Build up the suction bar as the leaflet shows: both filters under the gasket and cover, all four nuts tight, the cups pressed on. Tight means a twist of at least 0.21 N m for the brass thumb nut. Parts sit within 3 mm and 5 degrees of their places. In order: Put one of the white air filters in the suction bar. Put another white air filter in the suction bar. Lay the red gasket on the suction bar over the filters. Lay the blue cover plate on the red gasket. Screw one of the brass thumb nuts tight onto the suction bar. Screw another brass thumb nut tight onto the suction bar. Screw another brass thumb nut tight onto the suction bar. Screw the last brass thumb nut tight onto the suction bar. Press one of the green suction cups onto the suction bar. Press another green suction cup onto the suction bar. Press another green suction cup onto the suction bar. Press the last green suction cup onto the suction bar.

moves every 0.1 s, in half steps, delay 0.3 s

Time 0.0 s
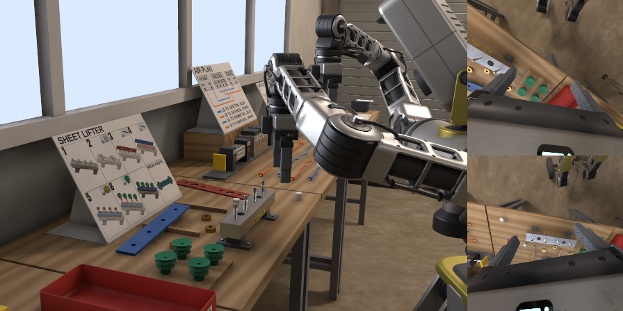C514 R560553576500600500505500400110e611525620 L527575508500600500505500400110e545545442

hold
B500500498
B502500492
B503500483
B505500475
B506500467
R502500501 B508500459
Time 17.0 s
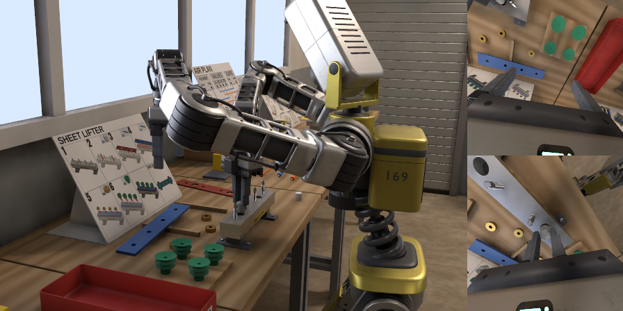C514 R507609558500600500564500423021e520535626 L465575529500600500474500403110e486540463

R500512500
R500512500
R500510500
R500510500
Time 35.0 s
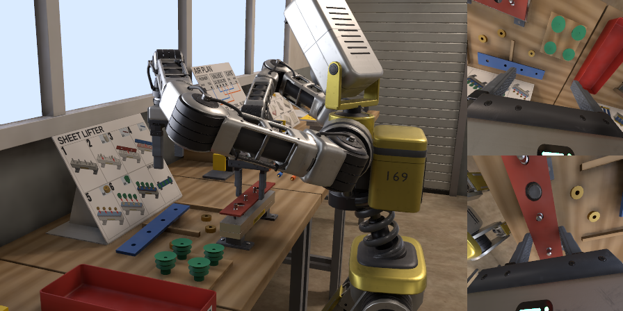C514 R513611575500600500406500535053e531535642 L465575529500600500474500403110e486540463

R500510500
R500510500
R500510500
R501512498
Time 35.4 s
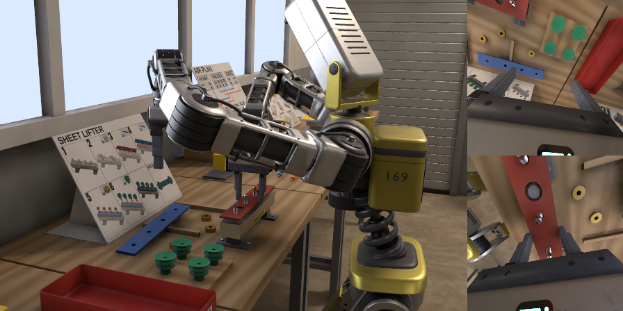C514 R513613575500600500406500535053e531536642 L465575529500600500474500403110e486540463

R501512498
R500506500
hold
hold
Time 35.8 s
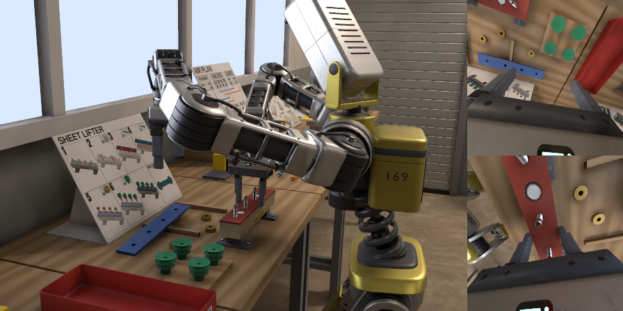C514 R513616575500600500406500535053e530537641 L465575529500600500474500403110e486540463

R500500500
hold
hold
hold
R500500500500500500515
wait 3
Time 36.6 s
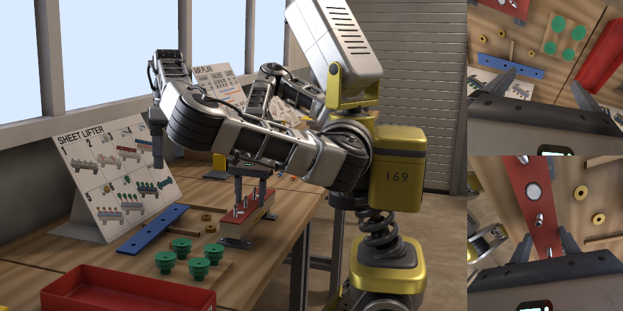C514 R513616575500600500406500535053e530537641 L465575529500600500474500403110e486540463

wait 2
R500482500 L512500486e509492482
R496462500500500500510 L525502468e521486462
R477442497503500499500 L539502448e529494443
R452432494 L547500436
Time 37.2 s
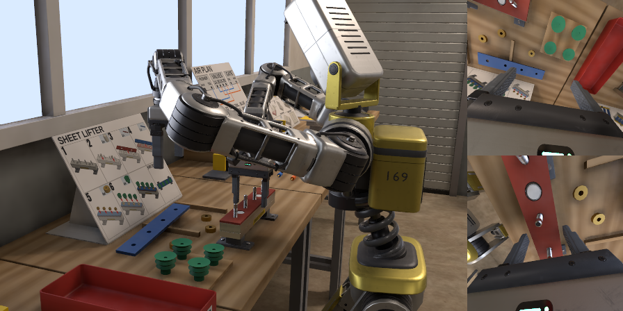C514 R513615575500600500406500535068e530537641 L465575529500600500474500403110e486540463

R419452488504500497500 L539498444
R394484485505500498500 L528498458
R381512483505500498500 L514500480
R381528483504500500500 L505500494
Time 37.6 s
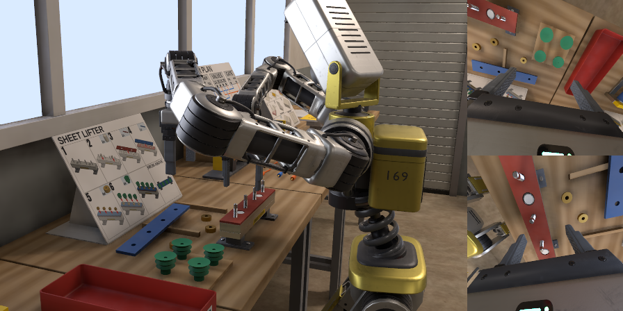C514 R508604575500600501406500535078e531532640 L473575519499600500474500403110e491539451

R385538485504500500500 L500500500
R387546484504502500500
R392556484504502500500
R402562487504500502500
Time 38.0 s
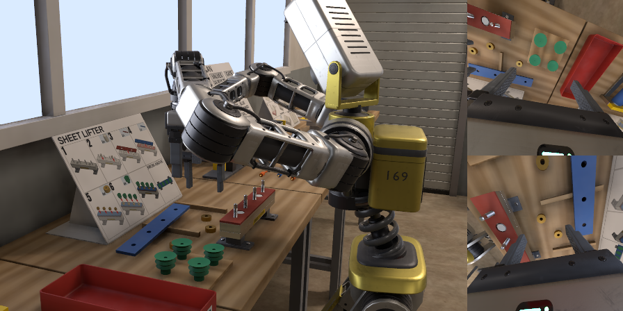C514 R480605571502600505406501535078e520537628 L477575513500600500474500403110e494540446

R422562490
R443556494
R466544496
R485530499502500501500
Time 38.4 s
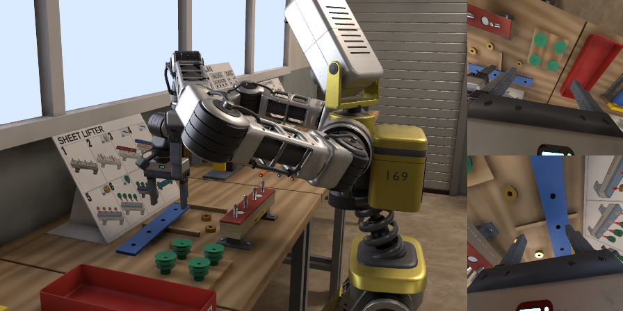C514 R457617568504600507407501536078e510548612 L477575513500600500474500403110e494540446

R496516500
hold
hold
hold
